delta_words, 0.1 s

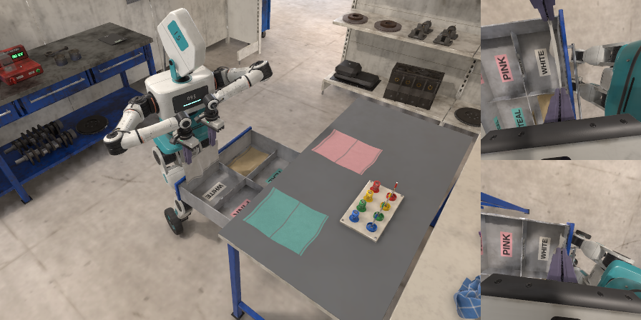R -284 1110 1214, -5 100 5, -77 -7 64, 2. L -173 1109 1351, -5 100 4, -77 -6 64, 2. Base. Camera 2052, -2 67 74, 100 2 0

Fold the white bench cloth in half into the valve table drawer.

R left 3 down 24 away 2 tipleft 1 close 1 L left 3 down 24 away 3 tipaway 1 tipleft 1 close 2 B500500500
